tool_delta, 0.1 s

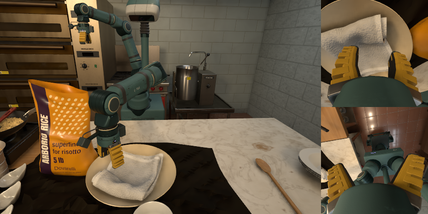R -482 42 1220, 0 100 0, -8 0 100, 87. L -159 372 485, 0 100 0, -72 0 69, 57. Camera 490, 1 36 93, 100 -2 0

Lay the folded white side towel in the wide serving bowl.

R500500500 L503499501500500518499
